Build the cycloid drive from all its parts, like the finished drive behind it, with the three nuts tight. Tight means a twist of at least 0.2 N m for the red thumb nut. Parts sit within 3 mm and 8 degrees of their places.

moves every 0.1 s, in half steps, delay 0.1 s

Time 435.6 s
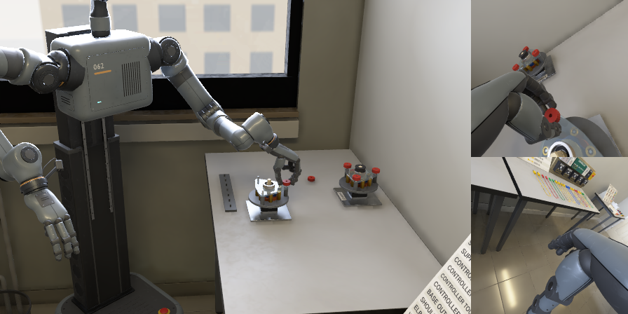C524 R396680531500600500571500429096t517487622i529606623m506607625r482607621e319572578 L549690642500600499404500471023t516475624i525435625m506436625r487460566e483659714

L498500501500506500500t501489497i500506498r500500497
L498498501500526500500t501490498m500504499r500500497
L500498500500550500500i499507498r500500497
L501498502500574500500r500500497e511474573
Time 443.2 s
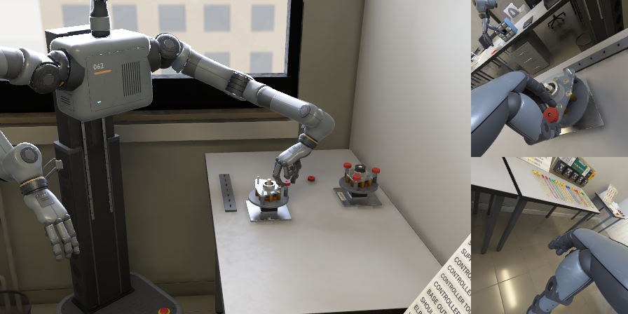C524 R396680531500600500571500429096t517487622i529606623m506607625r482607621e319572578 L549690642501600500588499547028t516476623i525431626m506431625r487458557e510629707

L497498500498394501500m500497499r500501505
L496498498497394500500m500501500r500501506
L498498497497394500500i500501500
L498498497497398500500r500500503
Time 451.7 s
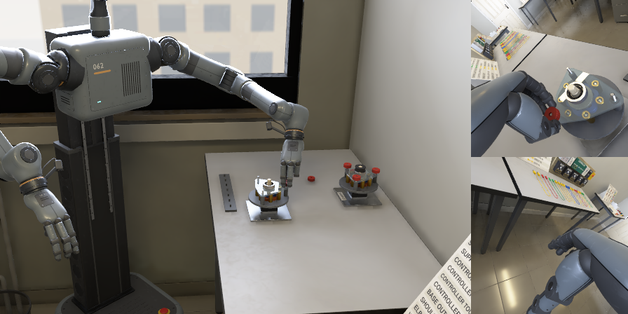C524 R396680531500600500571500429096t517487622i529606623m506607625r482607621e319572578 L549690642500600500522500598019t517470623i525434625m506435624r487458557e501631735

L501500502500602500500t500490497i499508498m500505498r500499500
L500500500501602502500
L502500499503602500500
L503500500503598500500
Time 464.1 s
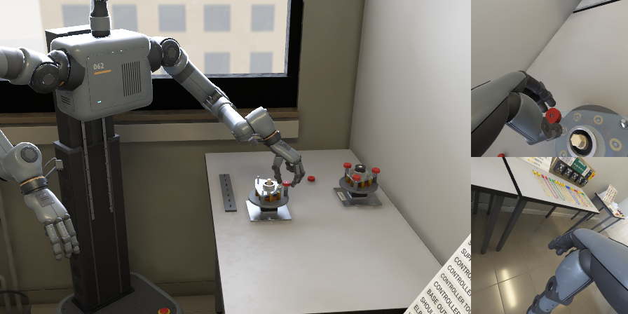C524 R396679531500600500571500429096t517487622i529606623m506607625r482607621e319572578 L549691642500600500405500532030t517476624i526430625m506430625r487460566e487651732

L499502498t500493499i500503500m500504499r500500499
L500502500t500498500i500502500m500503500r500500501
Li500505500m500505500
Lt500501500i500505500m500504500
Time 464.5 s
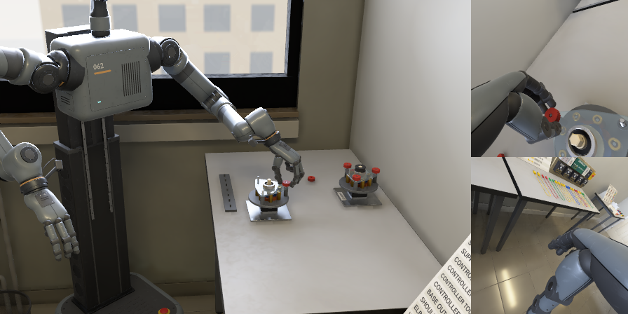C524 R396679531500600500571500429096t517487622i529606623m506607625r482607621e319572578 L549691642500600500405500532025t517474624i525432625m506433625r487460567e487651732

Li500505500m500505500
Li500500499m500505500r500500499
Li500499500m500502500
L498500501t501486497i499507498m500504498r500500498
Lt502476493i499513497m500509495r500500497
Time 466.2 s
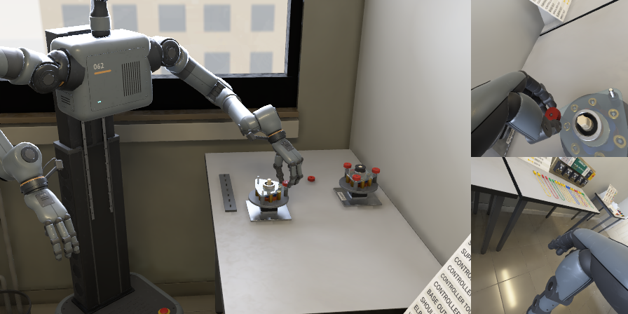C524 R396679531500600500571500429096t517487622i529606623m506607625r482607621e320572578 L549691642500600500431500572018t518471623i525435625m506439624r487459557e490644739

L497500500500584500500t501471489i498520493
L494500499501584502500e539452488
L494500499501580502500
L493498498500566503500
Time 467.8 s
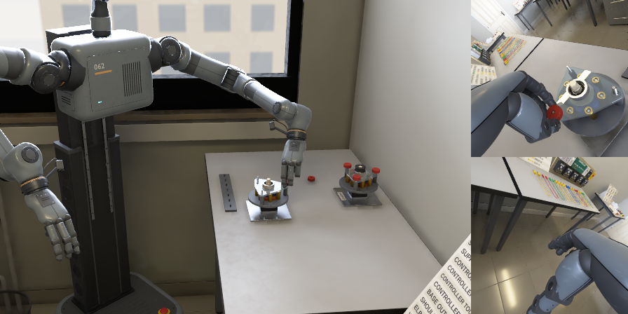C524 R397680531500600500571500429096t517487622i529606623m506607625r482607621e319572578 L550690642501600499521501598014t518469623i525433625m506444623r486457556e502630735

L496496501500500500500
L497498502
Lt504473489i498527490m500505498
hold
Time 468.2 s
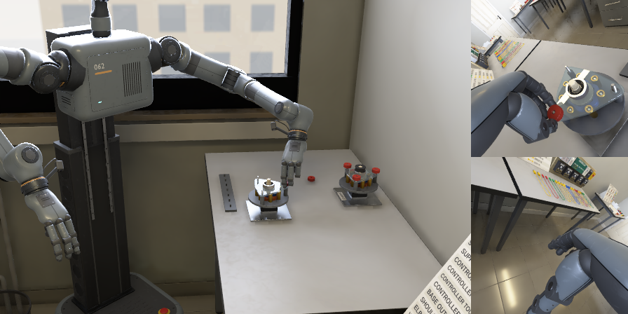C524 R397680531500600500571500429096t517487622i529606623m506607625r482607621e319572578 L550690642501600499523501597011t513467622i525433625m506445622r486457556e503630733

Lt507474490m500505499
hold
hold
L494494502500504500500
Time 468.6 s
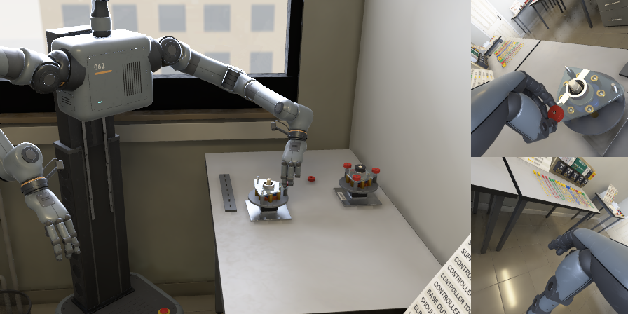C524 R397680531500600500571500429096t517487622i529606623m506607625r482607621e319572578 L551691642501600499523501597010t513467622i525434625m506446622r486457556e503630734

L494494502500506500500t508473489
L494494502503508500500
L493494500503510500500
L492494503500510500500
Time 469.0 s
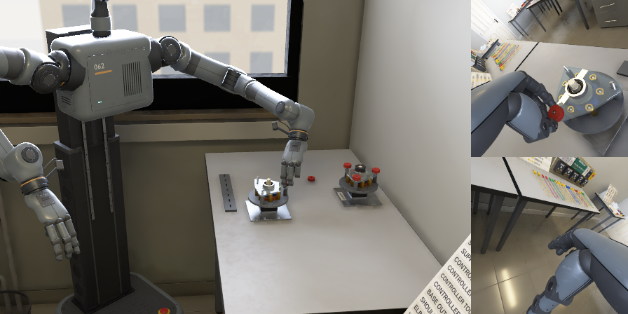C524 R397680531500600500571500429096t517487622i529606623m506607625r482607621e320572578 L551691642502600499528501596010t514467622i525434626m506447622r486457556e503630733

L492494503500510500500t508473489i498527489m500502499
L492494503501508502500
hold
Lt507472489i498528489m500501500
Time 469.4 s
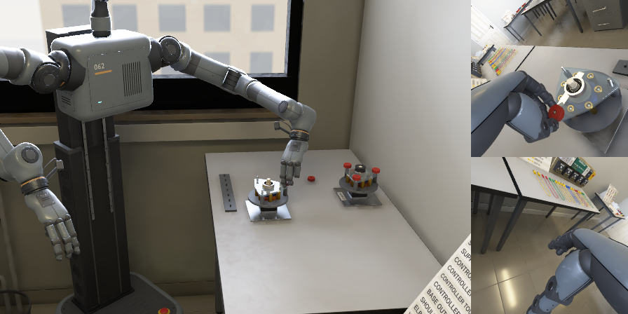C524 R397680531500600500571500429096t517487622i529606623m506607625r482607621e320572578 L551690642501600498533501594010t515468622i525434626m506448622r486457556e504630731

hold
Lt507474490i498525490m500499500
L487496503503498500500t503487496i499513496m500500499
L481496505504492502500t500501500i500501500
L479496506502486503500t500501500i500499500m500499500
L482498503502484503500t501501500i500499500
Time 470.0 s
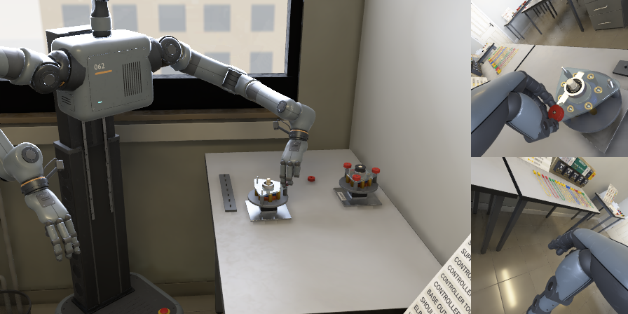C524 R397680531500600500571500429096t517487622i529606623m506607625r482607621e320572578 L550690642502600499530500595012t514469623i525433626m506447622r486457556e503630732

L487498500500484503500t502499499i500497499m500498500
L487498500500484503500t502501499i500496500m500497500
L490498500501484502500t503506500i501493500m500484501r500502504
L491500502501482502500t504506500i500497499m500482501r500501505
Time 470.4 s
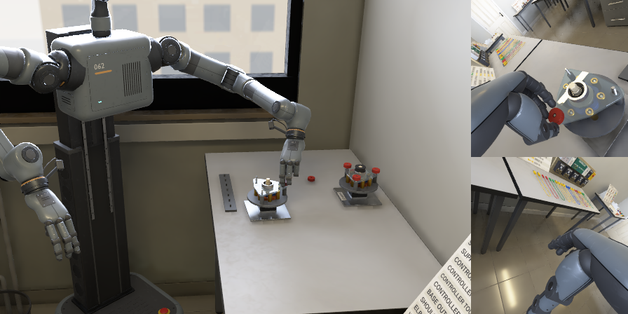C524 R397680531500600500571500429096t517487622i529606623m506607625r482607621e320572578 L549690642500600499519501598020t513474623i526431625m506444622r486457556e502630736

L496502501501476502500t504505500i500500499m500484501r500501505
L500502500502468499500t502502500m500496501r500501505
L502500499502464499500t500498501i500501500m500502501r500501505
L500500500500462500500r500501504
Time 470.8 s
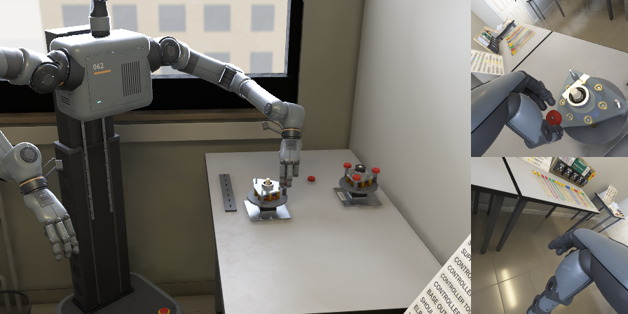C524 R396680531500600500571500429096t517487622i529606623m506607625r482607621e319572578 L548690642500600500501500600037t518480623i526428625m506426624r487459563e500630739

L500498500497464500500
L498500501499470498500
L500500500500480500500
L500500500500490500500
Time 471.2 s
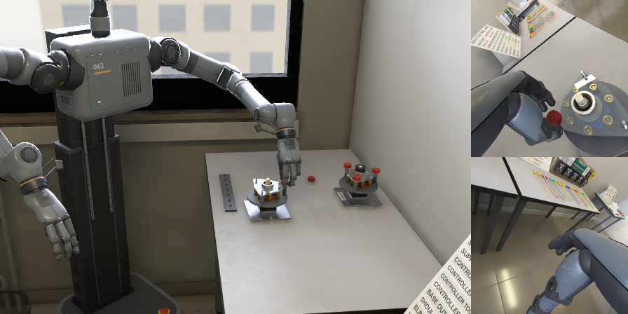C524 R396679531500600500571500429096t517487622i529606623m506607625r482607621e319572578 L548690642500600500476500597032t517478624i526429625m506429624r487460566e498630742

hold
hold
Lt500499500
L500504503t500497499i500501500m500501500
L499506506t500488497i500505499m500505498r500500498
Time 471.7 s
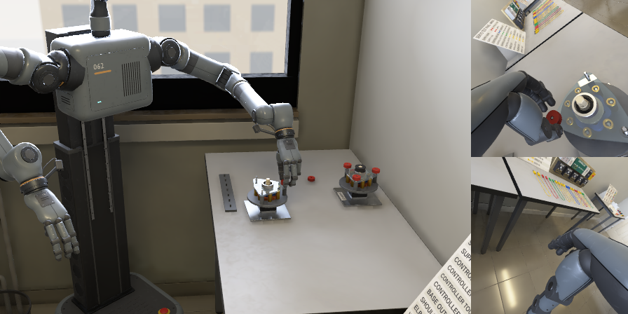C524 R396679531500600500571500429096t517487622i529606623m506607625r482607621e320572578 L548690642500600500471500596032t517478624i526429625m506429624r487460566e497631743

Lt500495500i500505500m500505500r500500501
L500502500t500503501r500500501
Li500503501m500503501
Lt500503500i500504500m500504500
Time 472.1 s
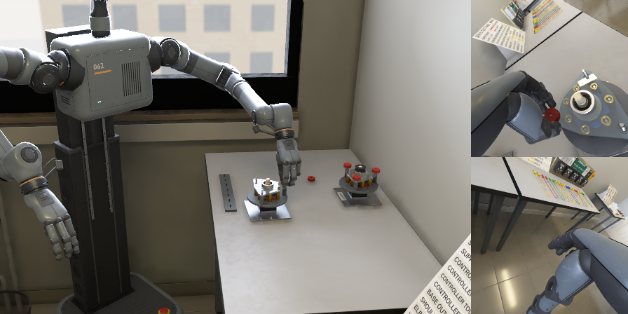C524 R396679531500600500571500429096t517487622i529606623m506607625r482607621e320572578 L548691643500600500471500596024t517474624i525433624m506434624r487460567e497631743

Li499505500m500505500
Li499506500m500505500
Lt501489498i500504498m500503498r500500499
L500500503t502477494i499509496m500508496r500500497
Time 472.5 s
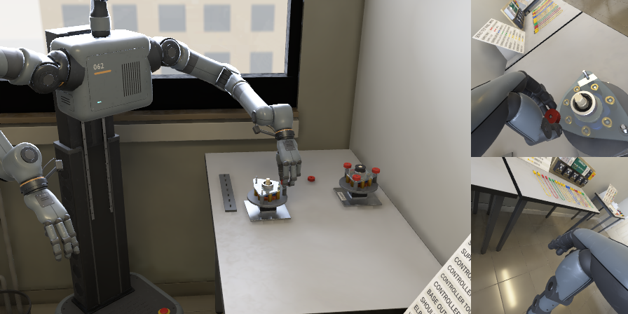C524 R396680531500600500571500429096t517487622i529606623m506607625r482607621e319572578 L548691643500600500471500596023t517477624i525437625m506438625r487460567e497631743

Lt503468489i499515494m500513493
Li499516494m500514493r500500497
Lt504470489i499517494m500515493r500500497
Lr500500497
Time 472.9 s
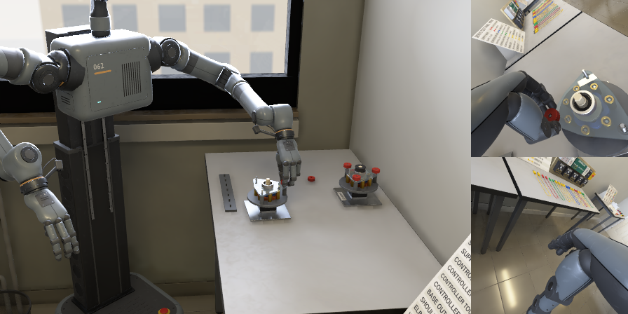C524 R396679531500600500571500429096t517487622i529606623m506607625r482607621e319572578 L548691643500600500472500596018t517472623i525437624m506438624r487460564e497631743

Lr500500497
Lr500500497
L501498502500502500500
L501498502500514500500r500499498
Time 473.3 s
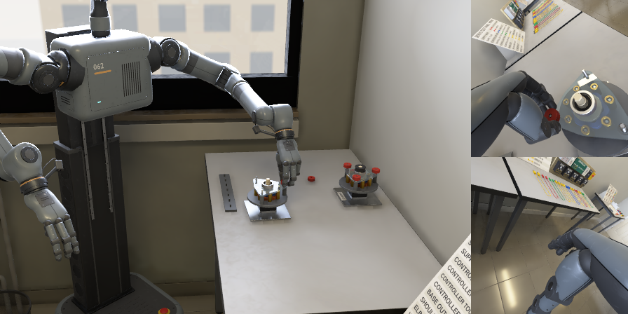C524 R396680531500600500571500429096t517487622i529606623m506607625r482607621e319572578 L548691643500600500472500596018t517472623i525438624m506438624r487460560e497631743

L501498502500524500500
L500498500500518500500e511486494
Lr500499499
L498498501
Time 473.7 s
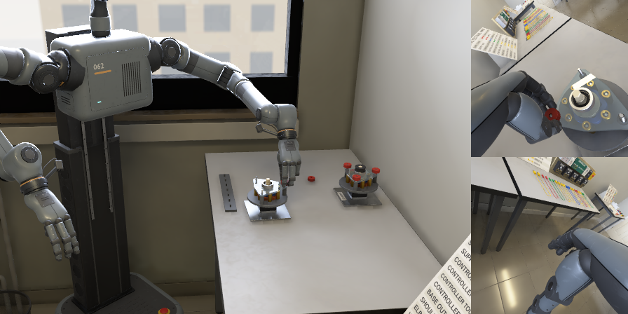C524 R396680531500600500571500429096t517487622i529606623m506607625r482607621e320572578 L548691643500600500483500599018t519472623i525437625m506439624r487459558e499629742

hold
hold
Lt501470489r500499499
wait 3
L497496502500510500500
L497494502498520501500t500470488
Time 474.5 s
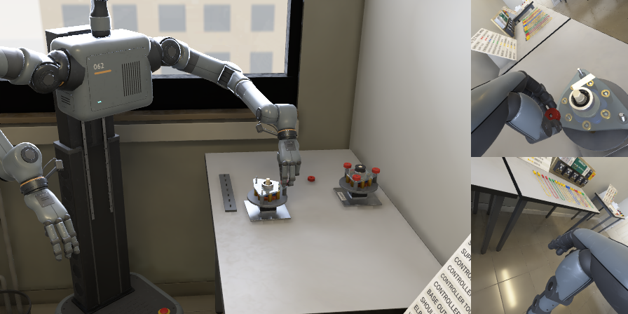C524 R396680531500600500571500429096t517487622i529606623m506607625r482607621e319572578 L548691643500600500483500599018t519472623i525437625m506439624r486457556e499629742

hold
L496496501499506498500
hold
hold
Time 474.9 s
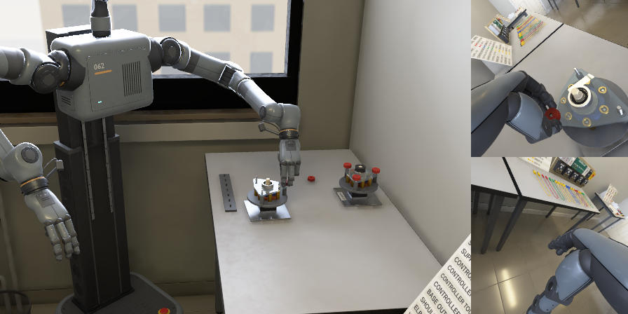C524 R397680531500600500571500429096t517487622i529606623m506607625r482607621e319572578 L548691643500600499491501600017t519471623i525436625m506438624r486457556e500628741

L498498501500500500500
hold
hold
Lt498471489i499519493
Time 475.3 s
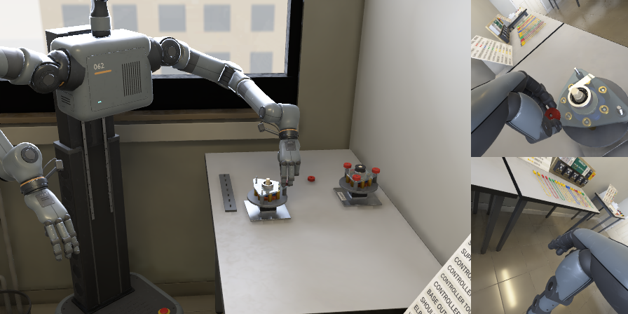C524 R396680531500600500571500429096t517487622i529606623m506607625r482607621e319572578 L548691643500600499491501600017t519471623i525436625m506438624r486457556e499628741

L498500501500500500500
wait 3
L498498501t498473489i499518493m500513494
L498496501500498500500t499486496i499509497m500506497
L497496500500494500500t500501500i500500501m500501500
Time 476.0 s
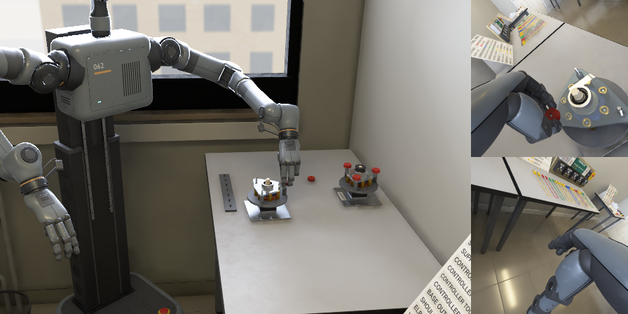C524 R396680531500600500571500429096t517487622i529606623m506607625r482607621e319572578 L548691643500600499490501599017t519471623i525437625m506438624r486457556e499628741

L497496500500488500500i500499500m500499500
L496496501500484500500t500501500i500499500m500499500
L496498501500486500500t500501499i500498499m500498499
L498498501500488500500t500503499i500497499m500498499
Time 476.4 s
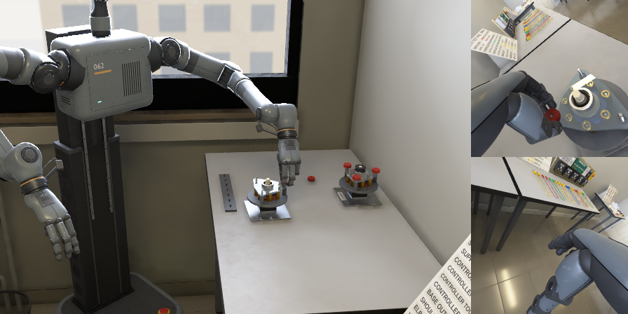C524 R396680531500600500571500429096t517487622i529606623m506607625r482607621e319572578 L548690643500600499481501598022t519474624i525434625m506436625r486457556e499629743

L500498500500492500500t499506500i501494499m500493499r500502504
L500500500500494500500t499504501m500493500r500501505
L500500500500496500500i500497500m500495500r500501505
L500498500500496500500t499502500i500497500m500497500r500501506
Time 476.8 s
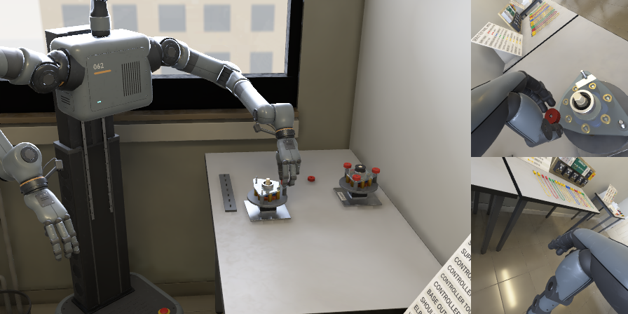C524 R396679531500600500571500429096t517487622i529606623m506607625r482607621e319572578 L548690643500600500475500597033t518478623i526429624m506429624r487458559e498629743

L500484500500496500500t499503500i500497500m500497500
L502468506500494500500r500501504
L515462529500486500500
L530466555500478500500
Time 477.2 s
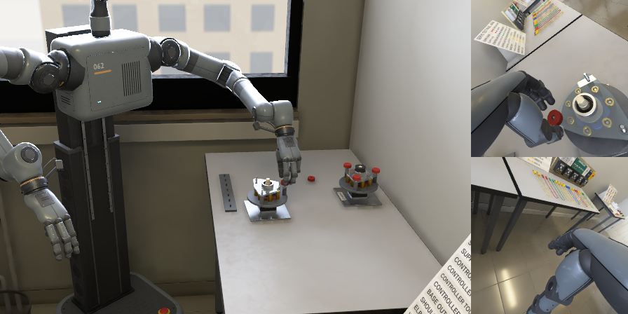C524 R396680531500600500571500429096t517487622i529606623m506607625r482607621e319572578 L548687644500600499471501596039t517481624i526426624m506425624r487460566e498628744

L542486574500472500500
L545508581500468500500
L545524581500464500500
L544530577500464500500
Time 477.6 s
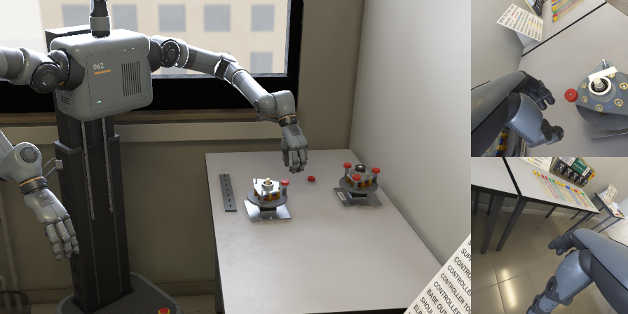C524 R396679531500600500571500429096t517487622i529606623m506607625r482607621e319572578 L555684658500600499453501588040t517482624i526425624m506425624r487460567e494622753

L542532574500464500500
L541532572502466499500
L540534575502466499500
L543534575500464500500
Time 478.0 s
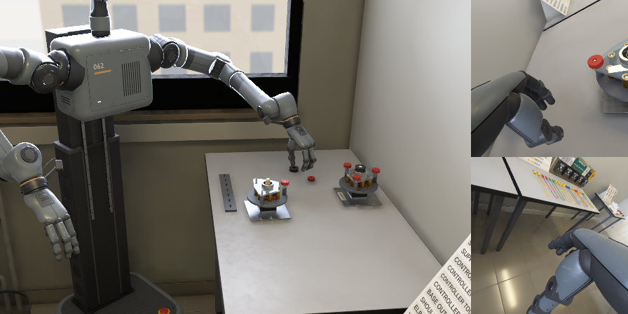C524 R396680531500600500571500429096t517487622i529606623m506607625r482607621e319572578 L564690674500600499431501573040t517482624i526425624m506425624r487460567e488624758

L544536577500464500500
L544538580502468499500
L541542572502472499500
L534544560500478500500
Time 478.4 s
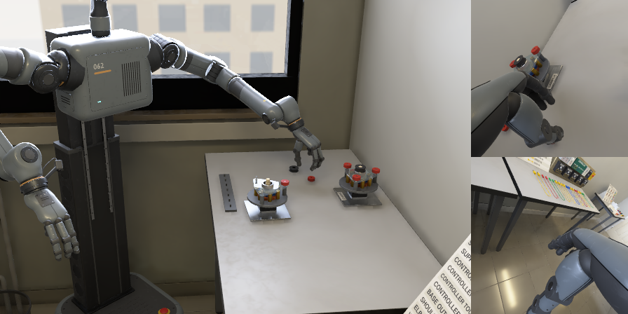C524 R396679531500600500571500429096t517487622i529606623m506607625r482607621e319572578 L573698691500600499415500553040t517482624i526425624m506425624r487460567e484628759

L521540537500486500500
L509532515502494499500
L502518503
hold
